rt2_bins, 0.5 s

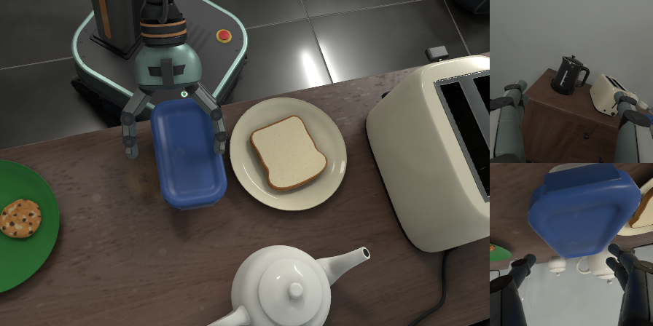R 317 -481 92, 47 -56 -68, 81 58 8, 109, tips 0 -63 146, 12 63 146, -12 62 147. L 631 265 253, 70 -71 -12, -64 -69 34, 126, tips 0 75 145, 12 -74 147, -12 -74 147. Camera 435 -712 777, -2 35 -94, 87 47 16

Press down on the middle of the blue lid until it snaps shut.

0 103 107 122 128 128 128 35 128 128 128 128 128 128 128 128 128 128 128 128 128 128 128 0 128 128 128 128 128 128 128 128 128
